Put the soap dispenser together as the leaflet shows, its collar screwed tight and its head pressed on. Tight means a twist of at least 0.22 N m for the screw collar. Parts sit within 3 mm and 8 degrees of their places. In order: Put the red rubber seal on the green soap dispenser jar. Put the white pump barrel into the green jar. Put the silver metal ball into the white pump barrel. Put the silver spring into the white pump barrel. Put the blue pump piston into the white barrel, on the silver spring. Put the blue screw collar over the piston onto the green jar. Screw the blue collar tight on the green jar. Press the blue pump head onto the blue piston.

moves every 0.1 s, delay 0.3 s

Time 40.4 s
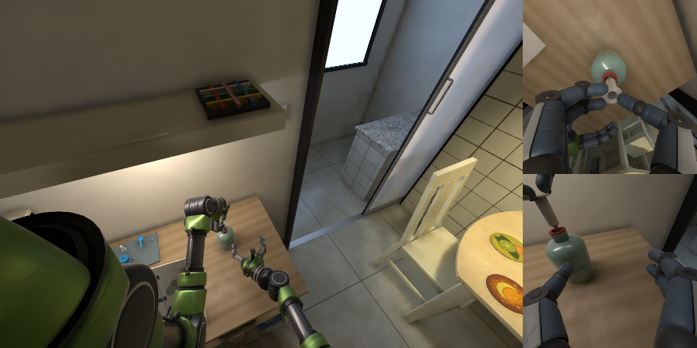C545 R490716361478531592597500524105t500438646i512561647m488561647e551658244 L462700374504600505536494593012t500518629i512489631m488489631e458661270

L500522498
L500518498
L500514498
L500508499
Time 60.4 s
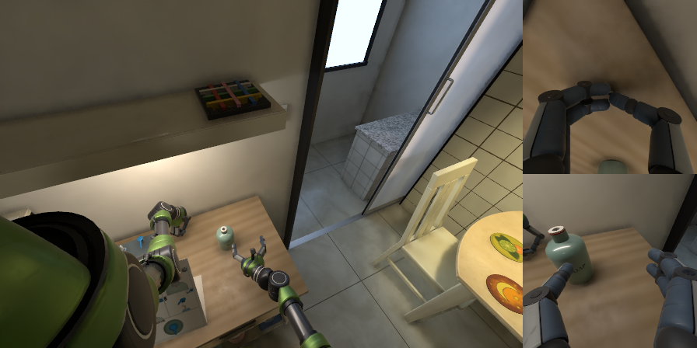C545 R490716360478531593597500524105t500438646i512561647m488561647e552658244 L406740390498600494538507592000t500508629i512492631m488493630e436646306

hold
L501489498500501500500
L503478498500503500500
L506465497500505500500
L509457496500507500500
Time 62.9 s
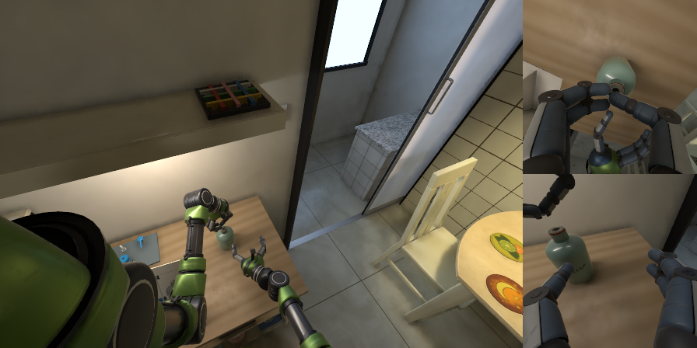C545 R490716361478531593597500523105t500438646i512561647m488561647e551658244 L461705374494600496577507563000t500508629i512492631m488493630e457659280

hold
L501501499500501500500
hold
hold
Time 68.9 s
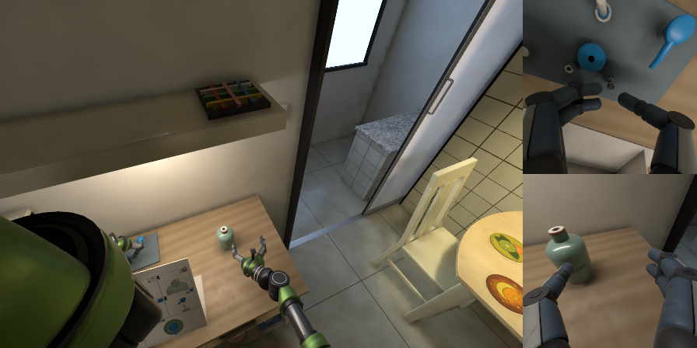C545 R490716361478531593597500524105t500438646i512561647m488561647e552658244 L362732349500600500576500565019t500519629i512482630m488482630e416646291

L501507498
L501503499
L500501499501501500500
hold
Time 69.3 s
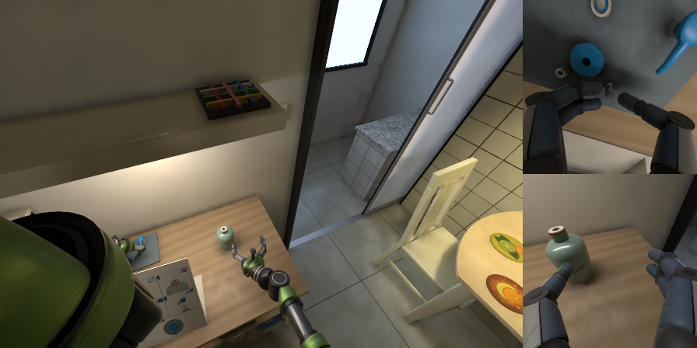C545 R490716361478531592597500524105t500438646i512561647m488561647e552658244 L363737349500600499575500566019t500519629i512482630m488482630e414644292

L500499499
hold
Lt500496500i500504500m500504500
Li500505500
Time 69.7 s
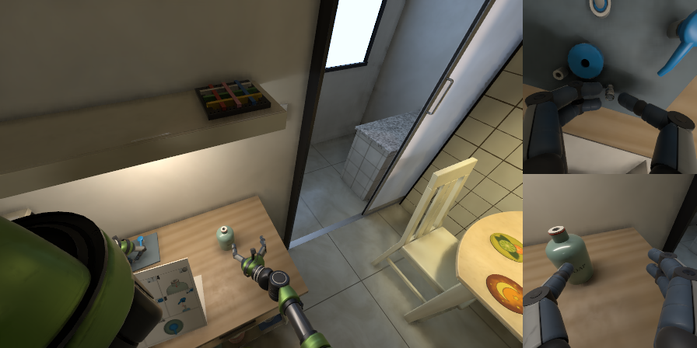C545 R490716361478531593597500524105t500438646i512561647m488561647e552658244 L362738349500600500576500565019t500519629i512482630m488482630e413643293

Lt500496500i500505500m500504500
Lt500500501i500501500m500500501
Lt500498499i500501499m500502499
Lt500497500i500502500m500503500
Lt500498499m500502499
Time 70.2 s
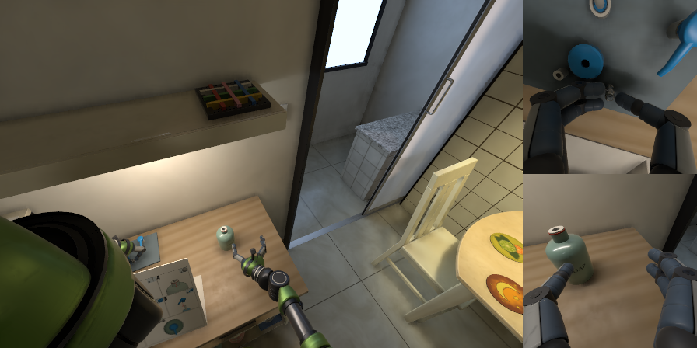C545 R490716361478531592597500524105t500438646i512561647m488561647e552658244 L362738349500600500576500565012t500515629i512487630m488486631e413643293

Lt500496498i500503499m500503499
L501498499t500499500i500501500m500501500
L501495499t500498499i500502499m500502500
L501491498t500498499
L501486498t500499500i500501500m500501500
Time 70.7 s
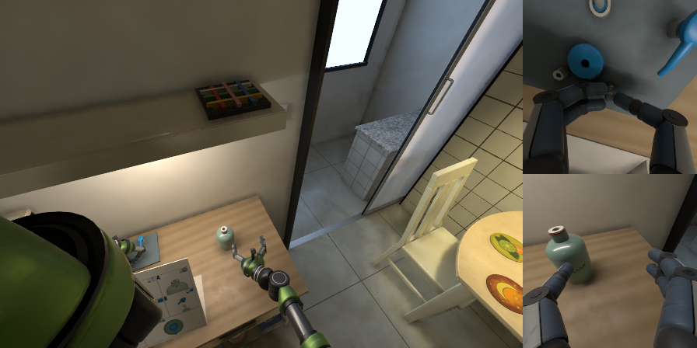C545 R490716361478531592597500524105t500438646i512561647m488561647e552658244 L362738349500600500576500565006t500512628i512489630m488489630e413643293

L500484498
L500487498
Li500502499
hold
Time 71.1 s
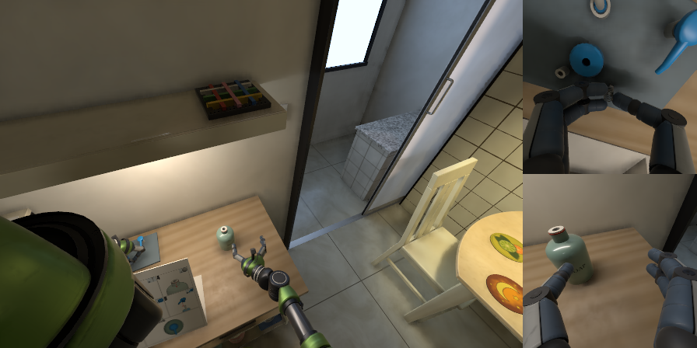C545 R490716361478531592597500524105t500438646i512561647m488561647e552658244 L363736349500600500576500565005t500511628i512489630m488490630e414644292

hold
hold
L509481502i500501500
L519465504499500501500m500499500
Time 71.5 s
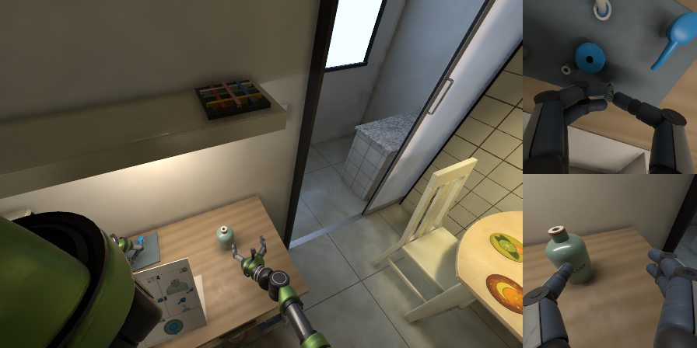C545 R490716361478531593597500524105t500438646i512561647m488561647e552658244 L362733349500600500576500565005t500511629i512489630m488490630e415645291

L535455507
L549454509499501502500
L560457512
L567462513499501501500
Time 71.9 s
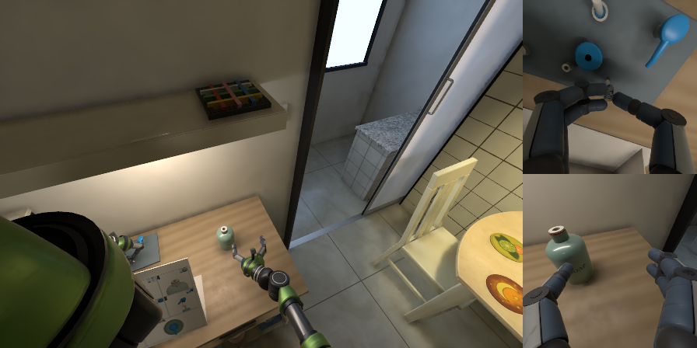C545 R490716361478531593597500523105t500438646i512561647m488561647e552658244 L365727350500600500576500565005t500511629i512489631m488490630e422649288

L570467514
L572471515499500501500
L573473515499501501500
L574475515
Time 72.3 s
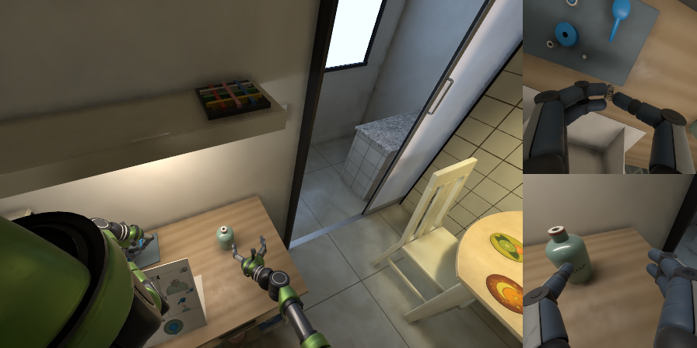C545 R490716361478531593597500523105t500438646i512561647m488561647e552658244 L383714354498600499576502564005t500511629i512489631m488489630e435656283

L575477516
L576480516499501500500
L576483517
L575486517499501501500
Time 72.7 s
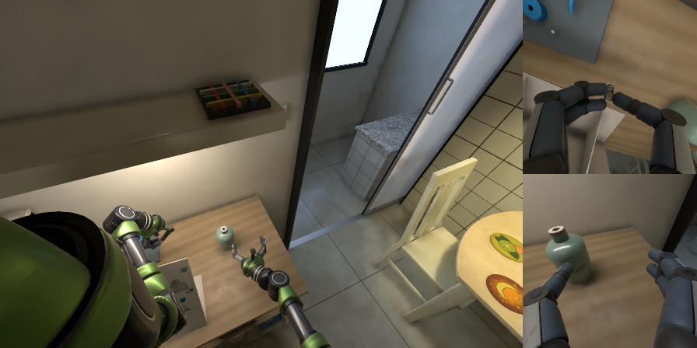C545 R490716361478531593597500523105t500438646i512561647m488561647e552658244 L405706359496600498577504564005t500511629i512489631m488489630e446659279

L575489518
L575492517i500501499
L576495517500500500500
L575497516500500501500
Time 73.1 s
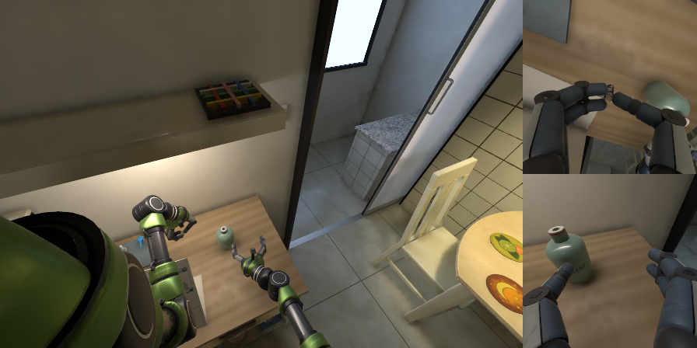C545 R490716361478531593597500523105t500438646i512561647m488561647e551658244 L428701365495600496577506563005t500511629i512489631m488489630e452660278

L568500514
L558503510500501500500m500501500
L539507506500501500500
L522510502
